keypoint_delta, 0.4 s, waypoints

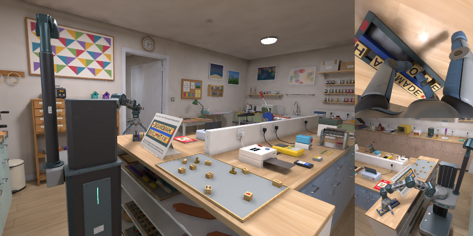R -388 380 1666, 1 100 0, -23 1 97, 20, tips 0 -19 157, 114 0 146, 0 20 157, -113 0 146. Base. Camera 417, 0 13 99, 100 -3 0

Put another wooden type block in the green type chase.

R498501515493501515500501487t500503499i501500499m500496499r499500500 B500500500
